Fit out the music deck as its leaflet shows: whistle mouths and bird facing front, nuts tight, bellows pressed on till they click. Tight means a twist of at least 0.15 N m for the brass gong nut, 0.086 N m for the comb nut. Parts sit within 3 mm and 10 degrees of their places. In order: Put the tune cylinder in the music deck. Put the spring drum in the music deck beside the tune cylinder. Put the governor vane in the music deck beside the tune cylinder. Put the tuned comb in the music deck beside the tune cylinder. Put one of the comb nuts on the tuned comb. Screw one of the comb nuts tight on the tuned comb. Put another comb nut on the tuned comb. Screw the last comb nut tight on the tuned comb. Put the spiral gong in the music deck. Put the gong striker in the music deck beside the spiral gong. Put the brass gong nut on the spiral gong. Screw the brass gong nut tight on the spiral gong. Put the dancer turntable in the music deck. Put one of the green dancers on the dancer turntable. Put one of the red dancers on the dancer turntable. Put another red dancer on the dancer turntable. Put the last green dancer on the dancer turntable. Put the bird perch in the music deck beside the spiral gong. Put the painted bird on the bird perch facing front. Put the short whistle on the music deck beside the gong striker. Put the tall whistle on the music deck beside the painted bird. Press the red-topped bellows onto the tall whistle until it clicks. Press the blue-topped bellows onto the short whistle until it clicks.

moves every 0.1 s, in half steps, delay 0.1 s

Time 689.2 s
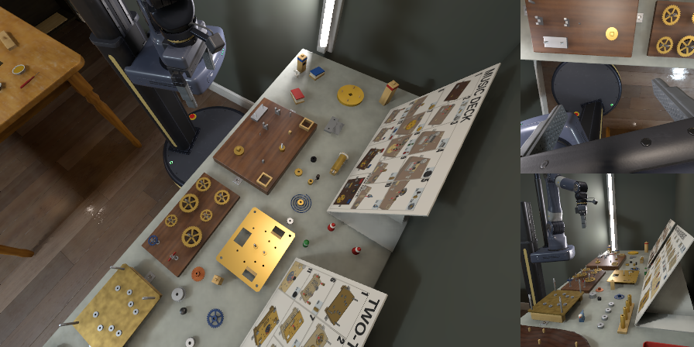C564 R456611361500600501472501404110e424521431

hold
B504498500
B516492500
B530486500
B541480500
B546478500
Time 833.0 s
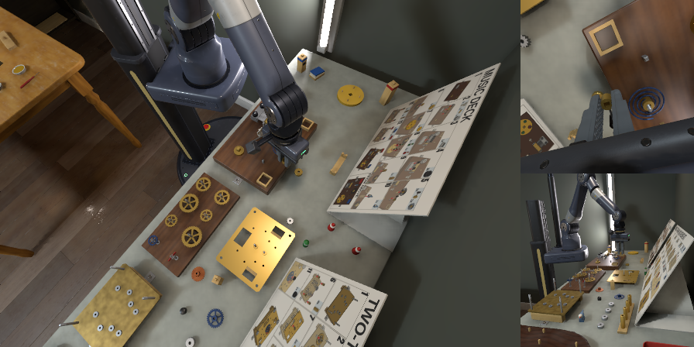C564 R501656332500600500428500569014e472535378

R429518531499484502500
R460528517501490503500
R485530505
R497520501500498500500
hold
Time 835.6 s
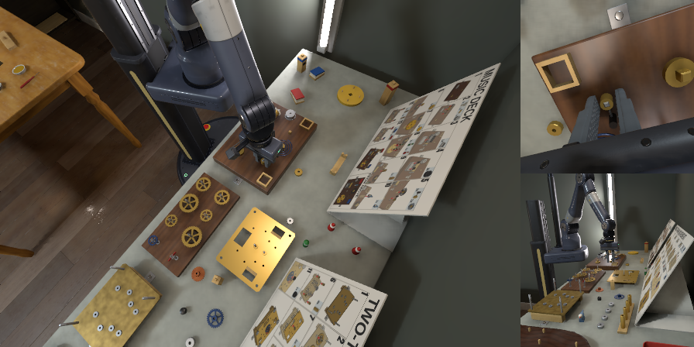C564 R489669338500600501420499559024e468537374

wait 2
R498482499
R501464498500496500500
R514458497500480500500
R529460496500462500515
R541472492500448500500
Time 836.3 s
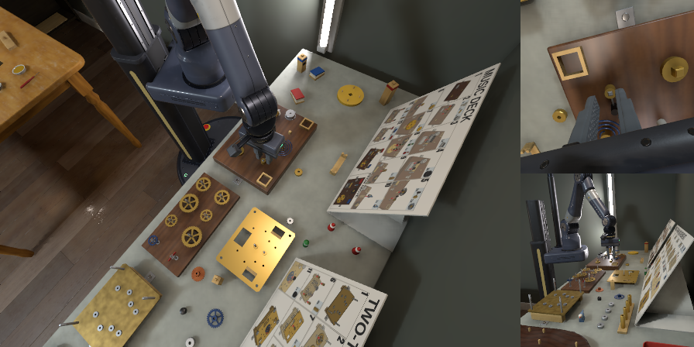C564 R490663337500600501416500554024e467534378

R549484488500438500500
R552494487500434500500
R551498489500432500500
R551500489500432500500
R549502488500434500500
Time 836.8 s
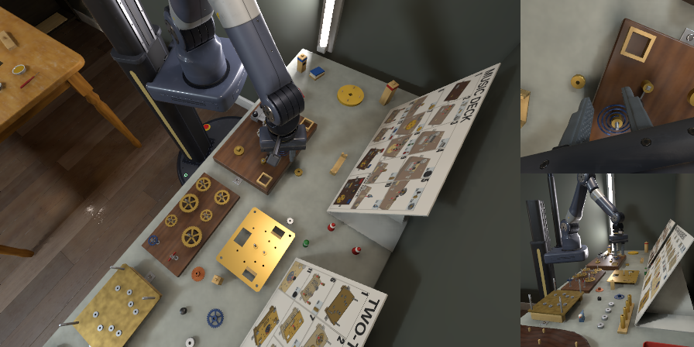C564 R504658334500600501400500493039e472535378

R549510488498436499500
R546520491498444499500
R529526496500460500500
R510528497500476500500
R500516500501488498500
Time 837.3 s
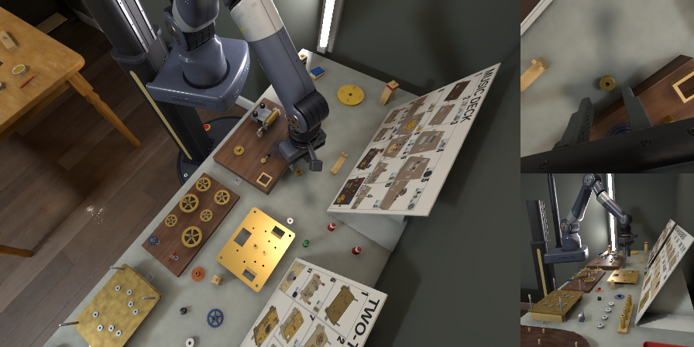C564 R515663332499600500415500447039e479541375

hold
hold
R500500500
R500502500498500499500
R498510499498490499500
R497518501500476500500
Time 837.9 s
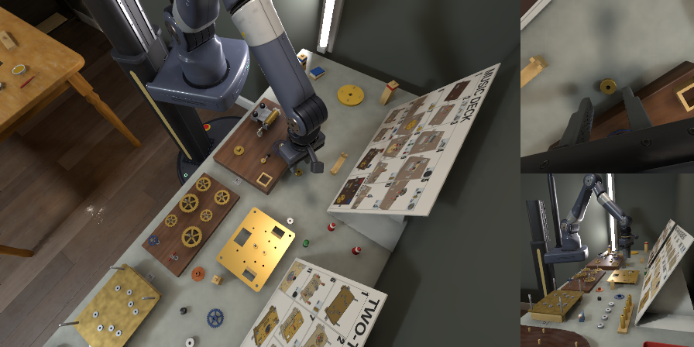C564 R515665332500600500417500444039e480542374

R498524499502466501500
R500524500500462500500
R498528499500466500500
R497532501499476502500
R500526500500488500500
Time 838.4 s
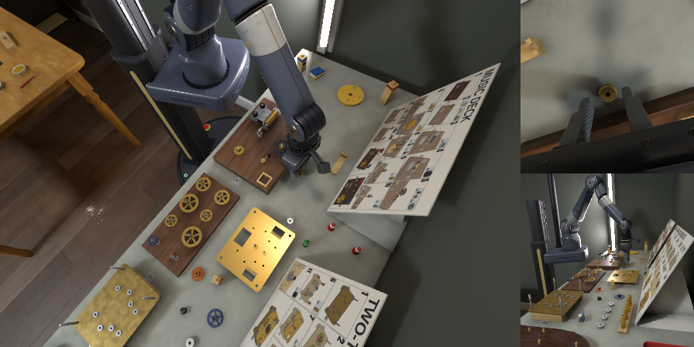C564 R515672331500600501437500423039e483546371

R499518502500496500476
R498508499
hold
hold
hold
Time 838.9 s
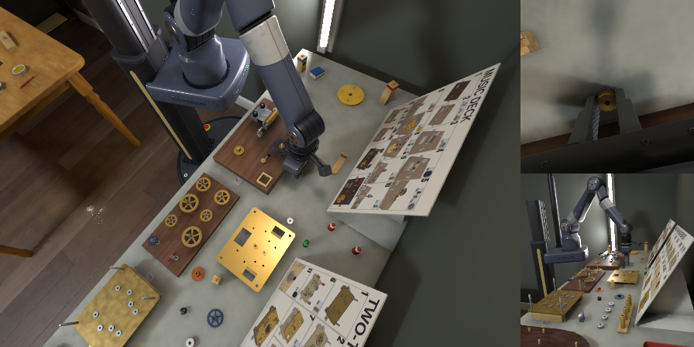C564 R515676331499600500441500419023e484548369

hold
R499480502500494500500
R499458504500484500500
R496434505500466500500
R493420508500448500500
R487420517500436500500
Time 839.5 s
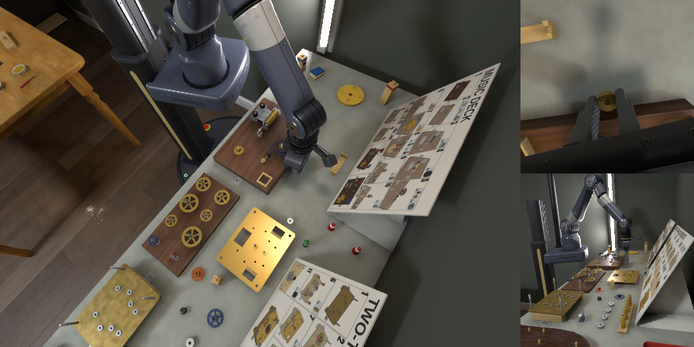C564 R514665332500600500457500410023e481543372

R481430527500432500500
R471450543500430500500
R463472554499432502500
R459496558499440502500
R464514551502452501500
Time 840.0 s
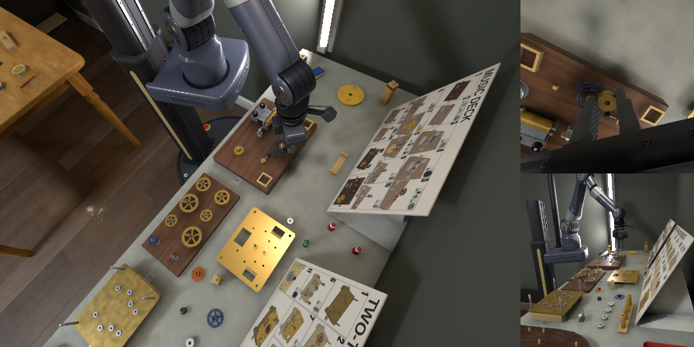C564 R507652342500600500519500402023e472532385

R477526532502466501500
R491528514500480500500
R499520504
hold
hold
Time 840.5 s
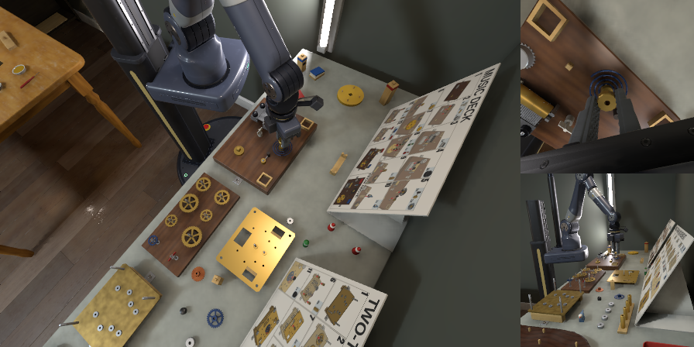C564 R504658348500600500540500408023e471531386

hold
R498502499
R496506499
R494508498
R496510499
R498510499
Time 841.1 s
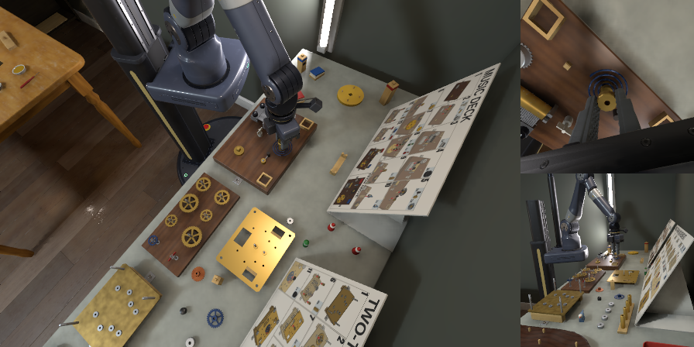C564 R503659348500600500540500408023e471532385

R500510500
R500510500
R500510500
R500508500
hold
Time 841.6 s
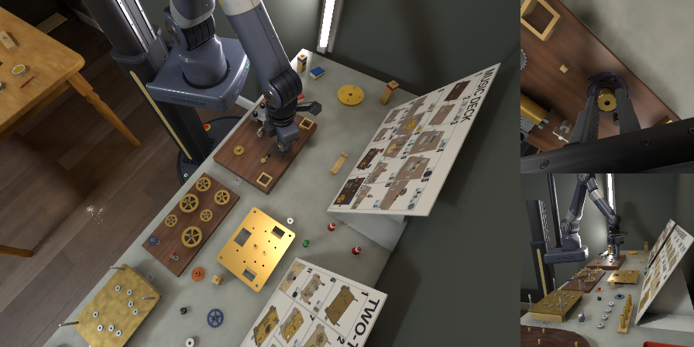C564 R503662348500600501540501408023e473533384

hold
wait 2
R498498499498546499500
R498498499498594499500
R498498499498610499500
R498498499498610499500
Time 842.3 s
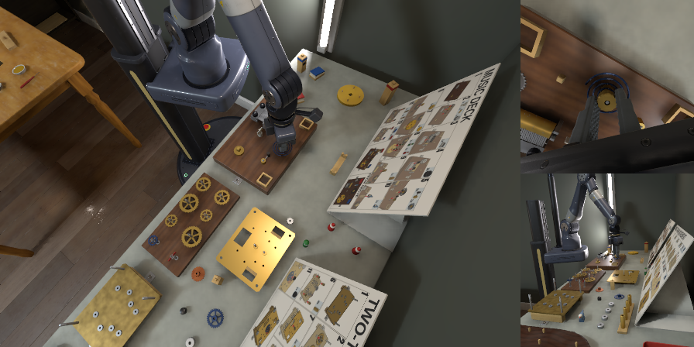C564 R503662348500600500517500402023e473533383

R498498499498610499500
R498498499498612499500
R498498499498612499500
R498498499499610497500
R498498499499610497500
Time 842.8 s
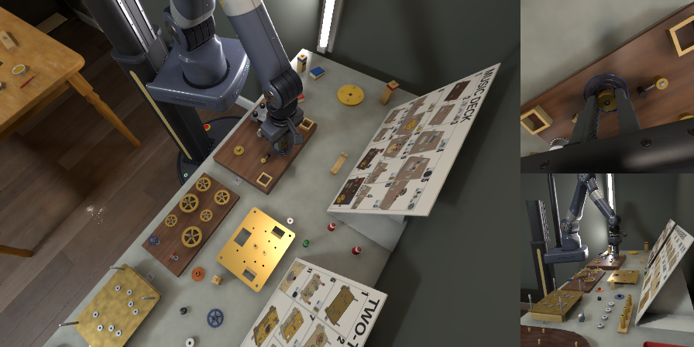C564 R503663348499600500417499444023e473533383

R498498499500612500500
R498498499500612500500
R498498499501614498500
R498498499499610497500
R498498499498610499500
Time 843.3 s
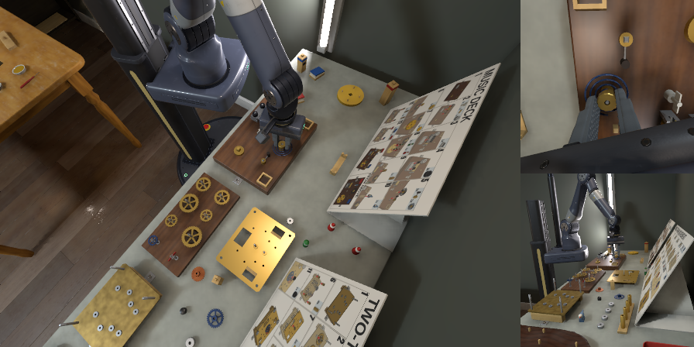C564 R503663348499600500411499545023e473533383

R498498499498612499500
R498498499499612497500
R498498499499610497500
R498498499498612499500
R498498499500612500500
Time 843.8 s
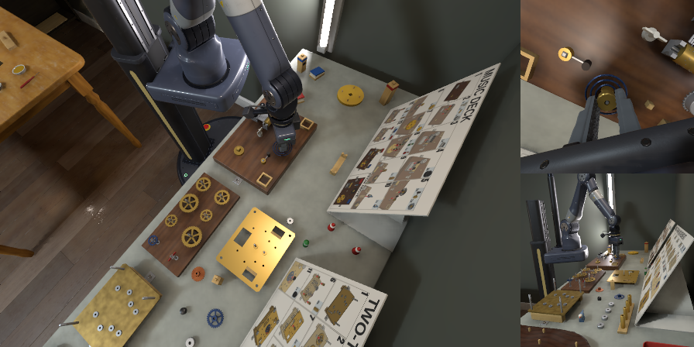C564 R503663348500600500484500599023e473533383

R498498499500604500514
R498498499500564500508
R498498499500522500500
hold
R499500502498492499500
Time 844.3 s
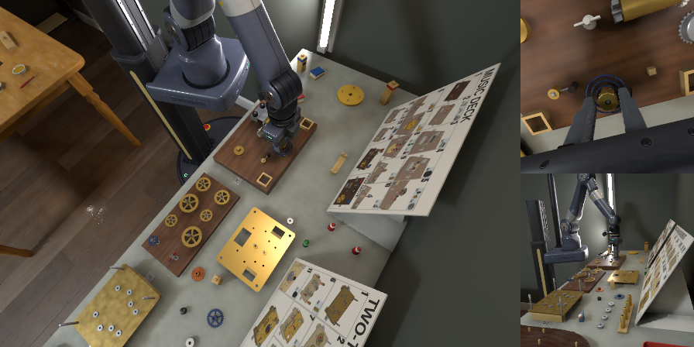C564 R503662348499600500561500579031e473533383

R499498502500452500500
R500498500500410500500
R501498498500390500500
R500498500499386502500
R499498502499386502500
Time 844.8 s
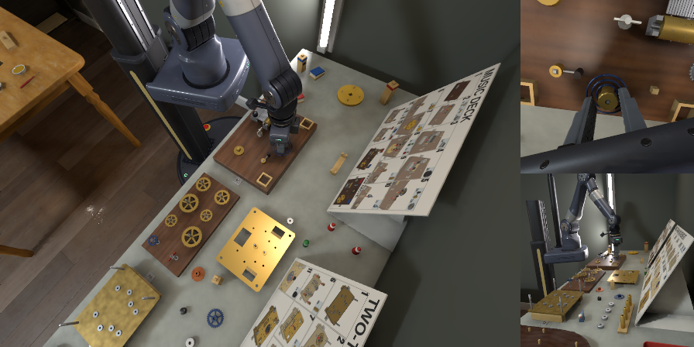C564 R503662348500600500509500600031e473533383

R499500502500386500500
R500500500500386500500
R498500499499388502500
R498500499501386503500
R499500502502386501500
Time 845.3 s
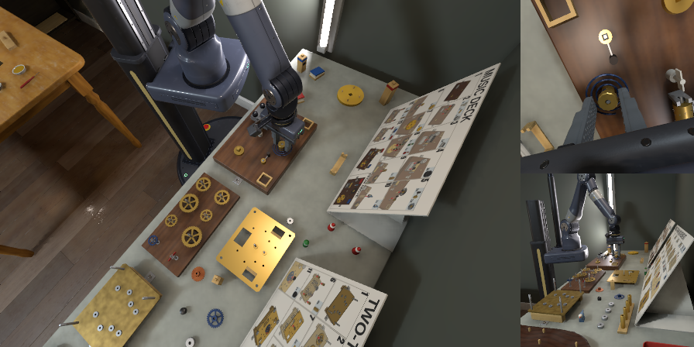C564 R503662348500600499417500556031e473533384

R500498500500388500500
R500498500500388500500
R500500500499386502500
R498500499499386502500
R497498501500386500500
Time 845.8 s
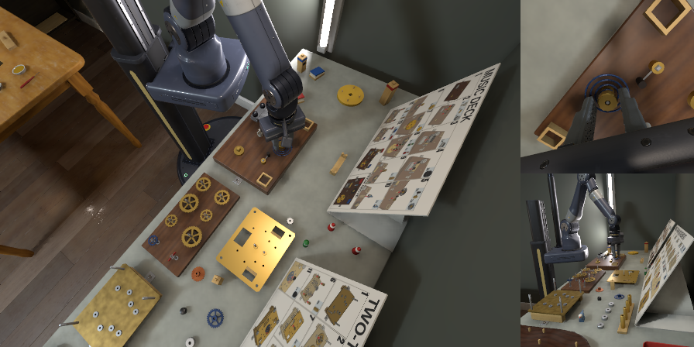C564 R503662348500600500411499454031e473533384

R499498502502386501500
R500500500499386502500
R500500500499386502500
R499500502500386500500
R500500500500386500497
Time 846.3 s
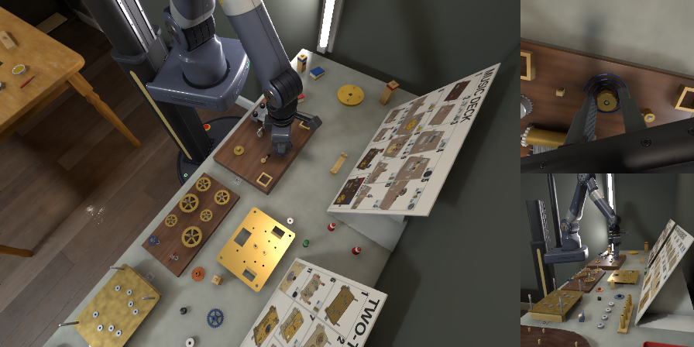C564 R503662348499600500498500400031e473533384

R498498499499386502507
R498498499499396502490
R500500500500434500491
R500500500
R500500500500496500500
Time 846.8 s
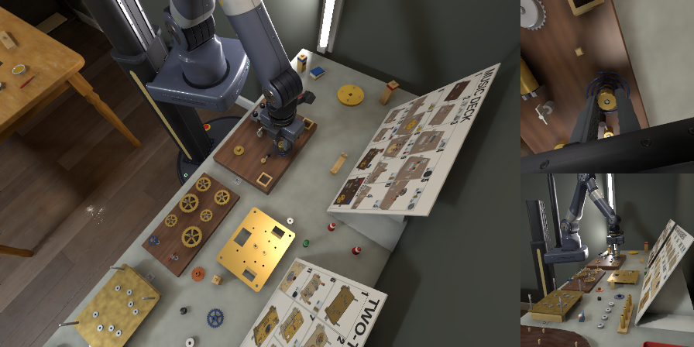C564 R503662348500600500579500438022e473533384

R500500500500508500500
R500500500500548500495
R500500500500590500500
R500500500501610498500
R500500500499614497500
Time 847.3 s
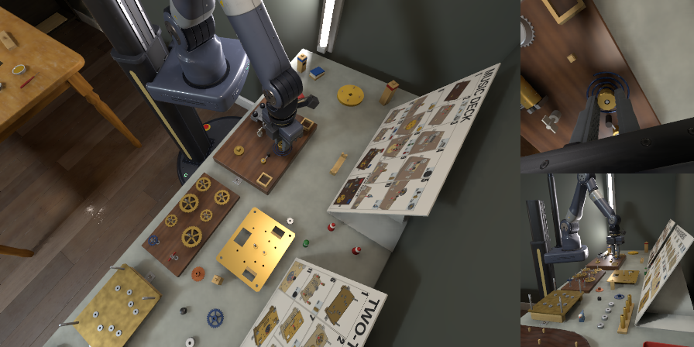C564 R503662348499600500555501416022e473533383

R500500500498614499500
R500500500500614500500
R500500500501614498500
R501500498499614497500
R501500498498614499500
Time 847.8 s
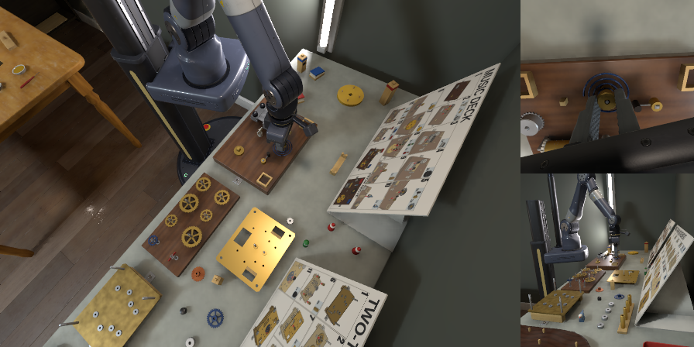C564 R503662348499600500452500412022e473533383

R501500498498614499500
R501500498499612497500
R501500498499614497500
R501500498499614497500
R501500498499612497500
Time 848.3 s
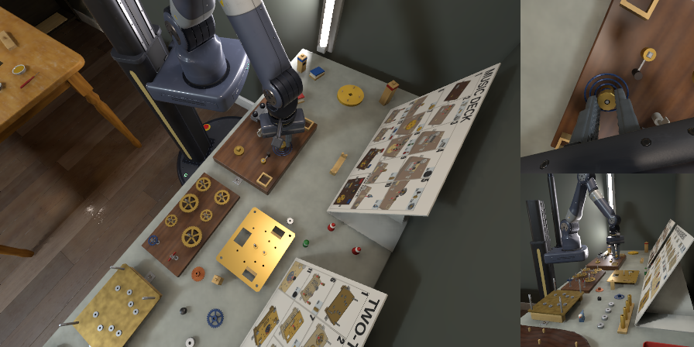C564 R503662348499600500400499500022e473533383

R499500497499614497500
R499500497499614497500
R499500497498614499500
R498500499498614499500
R498500499498614499500
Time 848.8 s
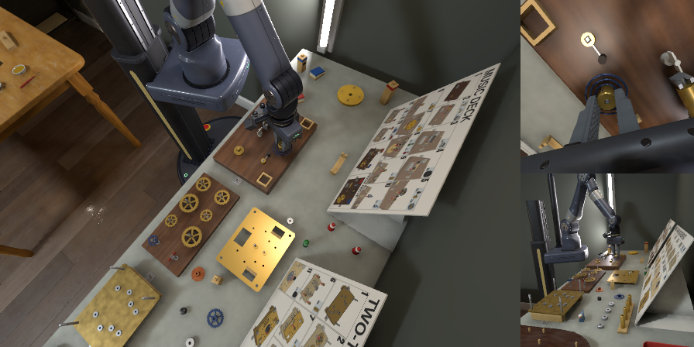C564 R503662348499600500452499588022e473533383

R498500499499614497500
R498500499499614497500
R498500499500606500500
R498500499500566500500
R498500499500524500500
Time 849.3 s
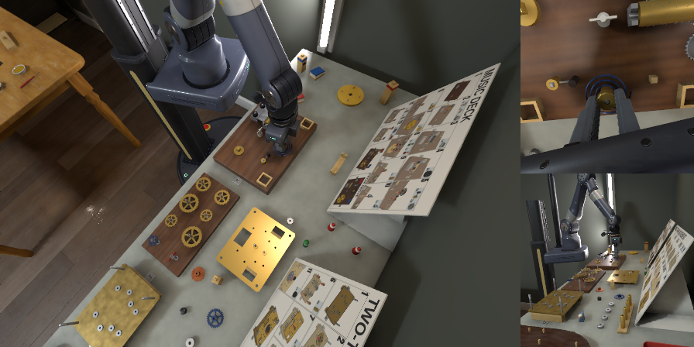C564 R503662348500600500552500585022e473533383

hold
hold
R498500499500498500514
R498500499500498500509
hold
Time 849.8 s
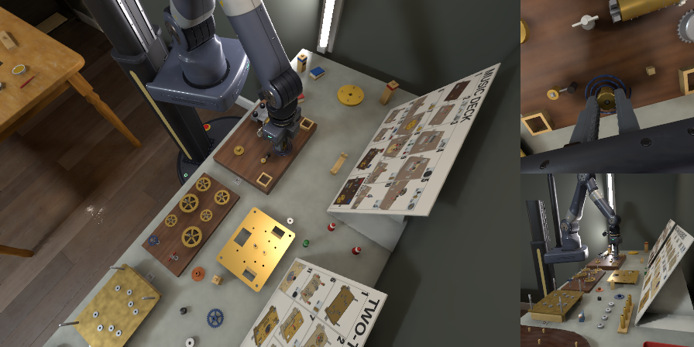C564 R503662348500600500561500579024e473533383

hold
R500500500500492500500
R500500500500454500500
R499498502500412500500
R499498502499392502500
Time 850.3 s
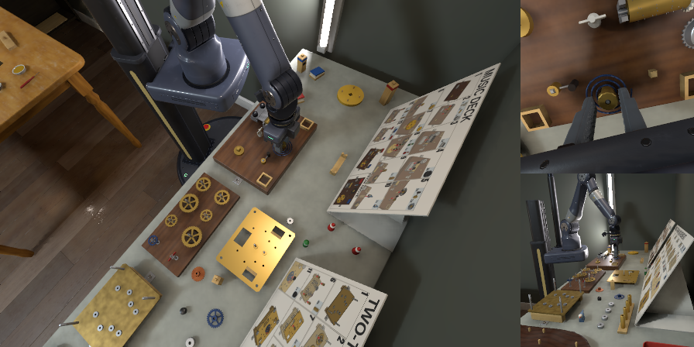C564 R503663348500600500549500587031e473533383

R500500500499388502500
R500500500500386500500
R500500500500386500500
R498498499500388500500
R497498501501388503500
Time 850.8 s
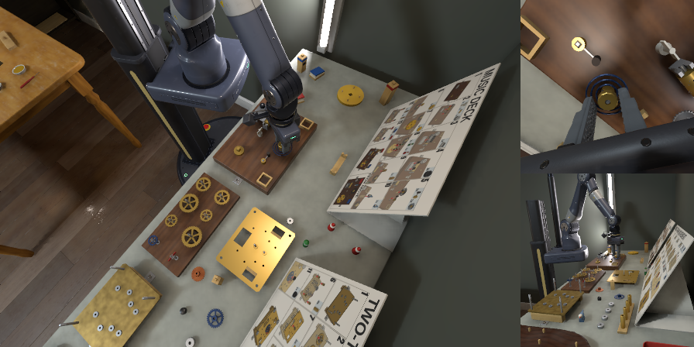C564 R503663348500600500449500586031e473533383

R499500502501388503500
R500500500500388500500
R500500500500388500500
R498498499500388500500
R500498500500388500500
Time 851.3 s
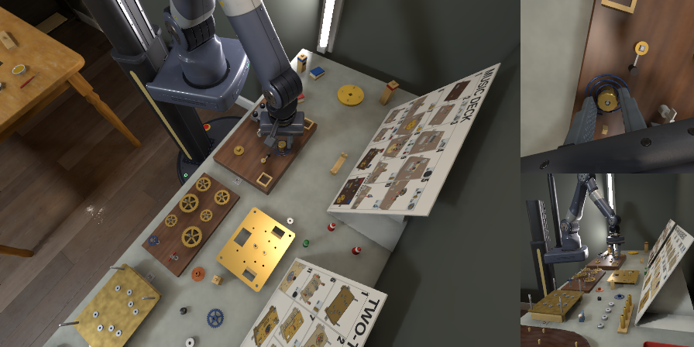C564 R503663348500600500400500498031e473533383

R500500500499388502500
R499500502499388502500
R499500502502390501500
R498498499502388501500
R498500499499388502500
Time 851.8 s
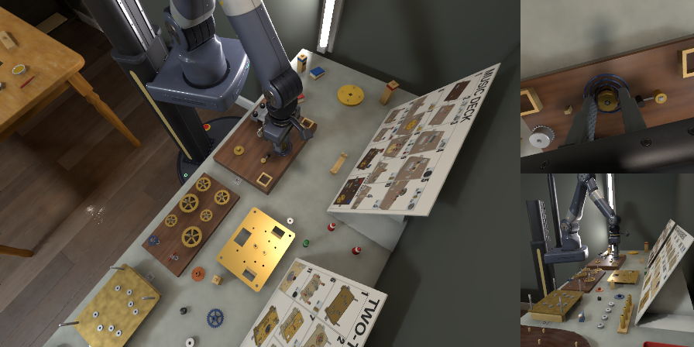C564 R503662348500600500453500412031e473533383

R500500500499388502500
R499500502500386500500
R500498500500388500500
R498498499500388500500
R500500500500386500500
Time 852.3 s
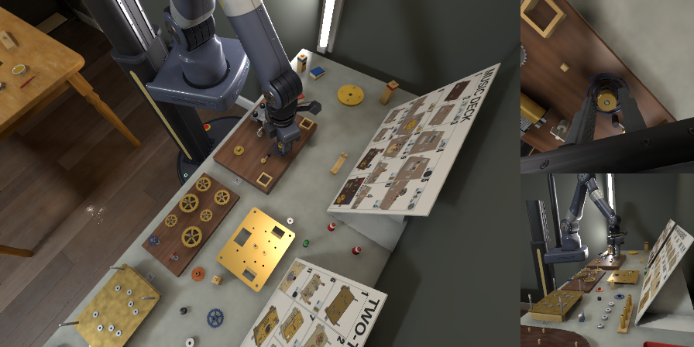C564 R503662348500600500553500415031e473533383

R499500502500388500497
R499500502499388502507
R498498499499394502490
R498498499500434500491
R500498500500478500500
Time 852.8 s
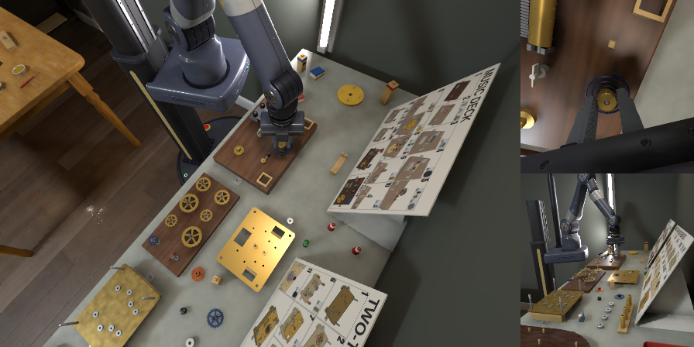C564 R503663348499600500600501504023e474533383

R500500500500496500500
R500500500500508500495
R500500500500548500500
R500500500499590497500
R500500500499608497500
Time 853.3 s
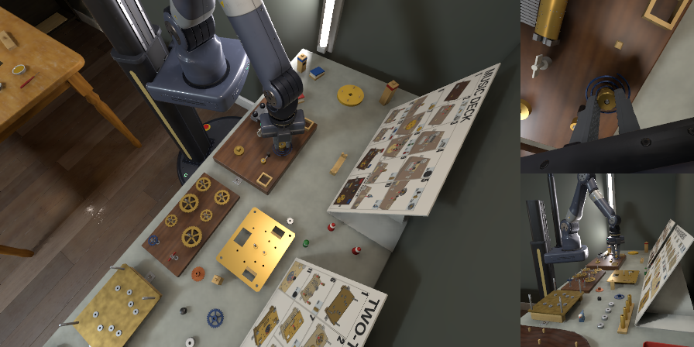C564 R503662348499600500600501498022e474533383

R500500500501612498500
R500500500501612498500
R500500500501612498500
R500500500498612499500
R500500500498612499500
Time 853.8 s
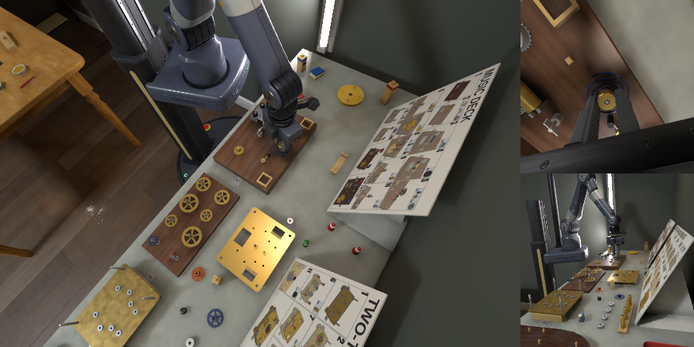C564 R503663348499600500549501413022e473533383

R500500500499612497500
R500500500499612497500
R501500498499612497500
R501500498501612498500
R501500498501612498500
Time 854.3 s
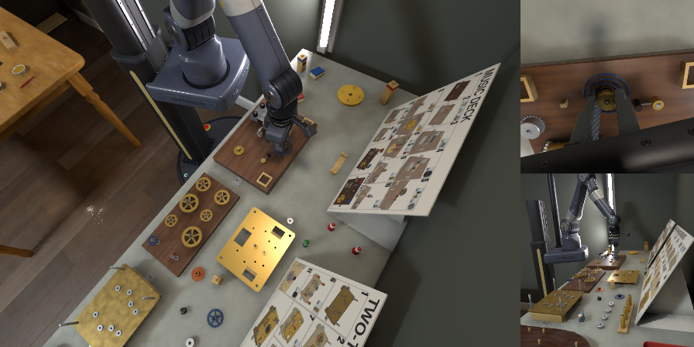C564 R503663348499600500449500414022e473533383

R501500498498614499500
R501500498498612499500
R501500498499612497500
R501500498499612497500
R499500497499612497500
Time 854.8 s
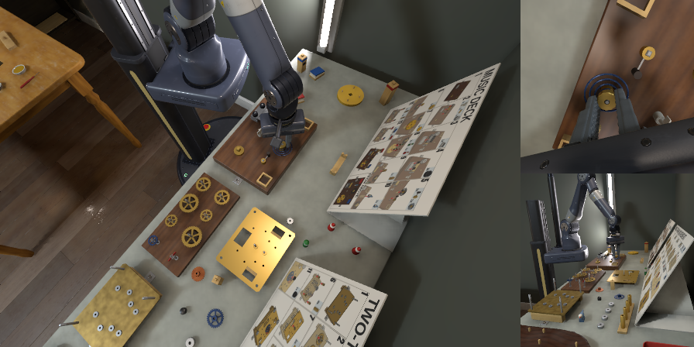C564 R503663348499600500400499503022e474533383

R499500497499612497500
R499500497498612499500
R499500497498612499500
R499500497498614499500
R498500499498612499500
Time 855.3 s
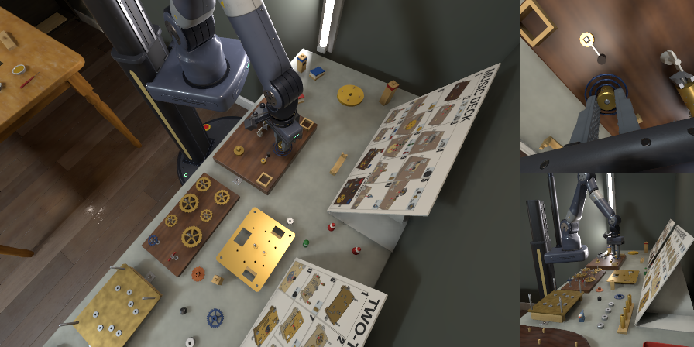C564 R503663348499600500444499583022e474534383

R498500499498612499500
R498500499498612499500
R498500499498604499500
R498500499498566499500
hold
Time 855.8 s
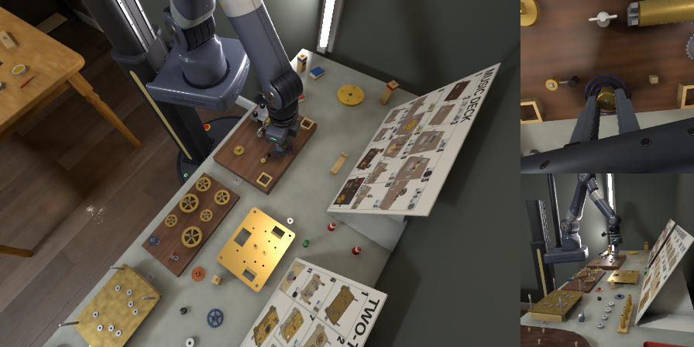C564 R503663348499600500552500585022e474534383

hold
R498500499500500500500
hold
R498500499500500500515
R498500499500500500509
hold
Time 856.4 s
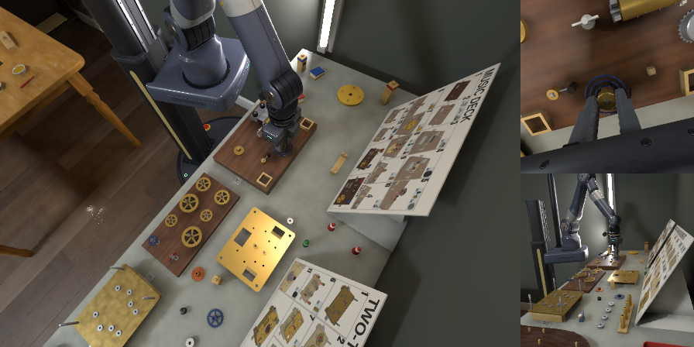C564 R503663348499600500561500579028e474534383

hold
R499498502500492500500
R499498502500452500500
R500500500500410500500
R500500500500392500500
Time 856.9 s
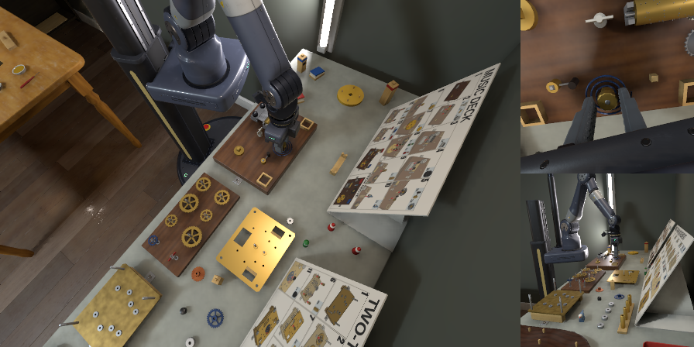C564 R503663348499600500540500592031e473533383

R500500500500388500500
R500498500499388502500
R498498499499388502500
R497500501500388500500
R499500502502388501500
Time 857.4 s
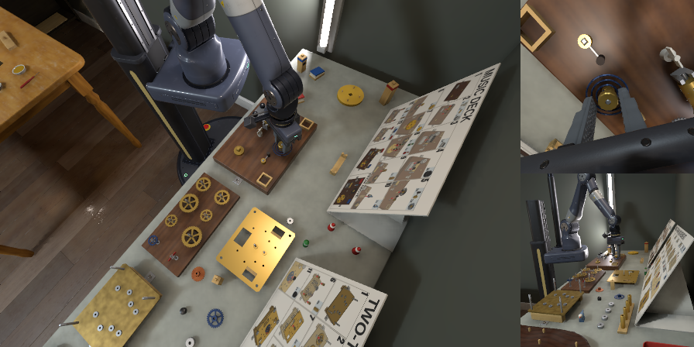C564 R503663348499600500440500580031e474533383

R500500500502388501500
R500500500500388500500
R498500499500388500500
R499498502499386502500
R500498500499388502500
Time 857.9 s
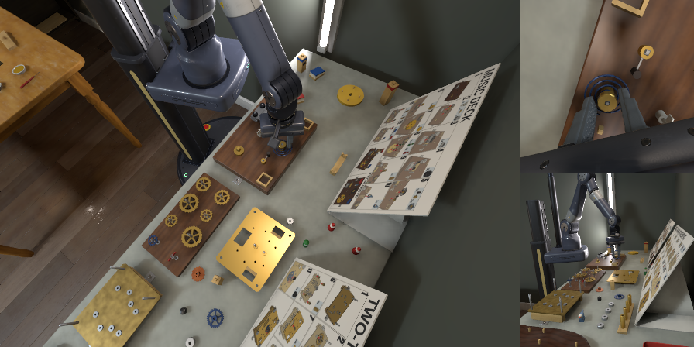C564 R503663348500600500401500487031e474534383

R500500500500388500500
R498500499500388500500
R497500501499388502500
R499498502499388502500
R500498500502388501500
